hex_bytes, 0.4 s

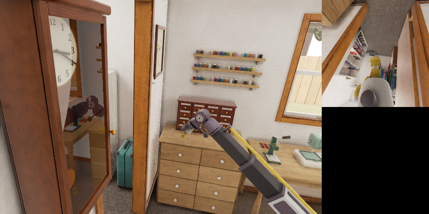R 158 544 1028, -44 83 34, -9 34 -94, 40. Camera 1818, 2 34 94, 100 -6 0

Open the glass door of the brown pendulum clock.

576AB05EB8F16284F5000
